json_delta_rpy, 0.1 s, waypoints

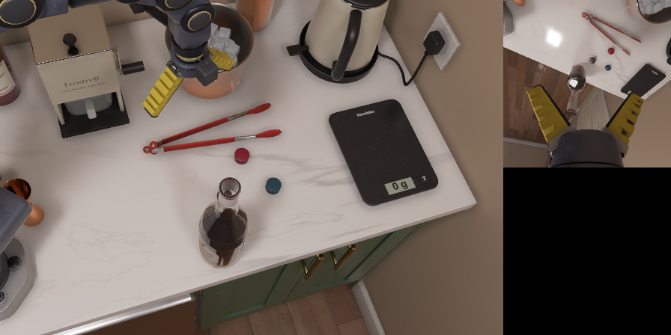R 225 331 1256, 0 0 -100, 39 92 0, 88. Camera 444 -55 1933, -11 42 -90, 89 45 10

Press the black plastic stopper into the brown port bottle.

{"arm": {"position": {"x": 23.4, "y": -6.1, "z": -17.0}, "rotation": {"roll": 0.0, "pitch": 0.0, "yaw": -7.0}}}
